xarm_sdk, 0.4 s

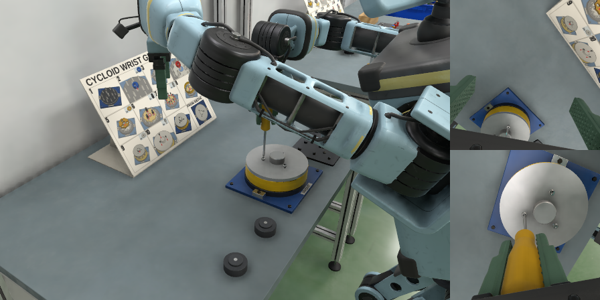R 419 39 195, 0 0 -100, -83 -55 0, 27. L 618 188 302, 0 0 -100, 60 -80 0, 110. Base. Camera 12 855 688, 46 -70 -54, -84 -54 0
right.set_servo_cartesian([419.2, 38.7, 195.3, -179.8, 0.0, -56.6])
right.set_gripper_position(207)
left.set_servo_cartesian([618.2, 188.1, 302.0, 179.8, 0.1, 36.8])
left.set_gripper_position(846)
base.move(0.0, 0.0, 0.0)

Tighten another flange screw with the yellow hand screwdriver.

right.set_servo_cartesian([419.6, 38.5, 195.3, -179.9, -0.2, -12.1])
right.set_gripper_position(2)
left.set_servo_cartesian([618.3, 188.1, 301.5, 179.8, 0.1, 36.8])
base.move(-0.2, -0.1, 0.0)
